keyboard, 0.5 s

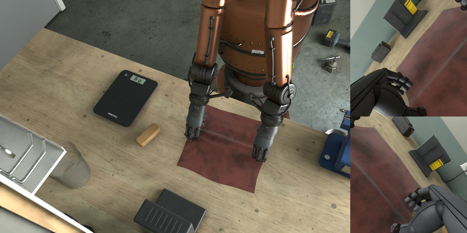R -33 978 530, 0 100 0, -39 0 -92, 45, tips 13 11 104, 17 68 105, 3 69 105, -11 69 103. L 156 978 451, 1 100 0, 39 -1 92, 45, tips 13 -11 104, 18 -68 106, 3 -68 105, -10 -69 102. Camera 999, -10 85 52, 99 12 0

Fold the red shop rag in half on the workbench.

R> a2 f13 s7 x1 thumb 0 1 0 index 0 -2 0 middle 0 -1 0 ring 0 0 -1 L> a4 f13 s11 x1 thumb 0 -1 0 middle 0 1 0 ring 0 1 0
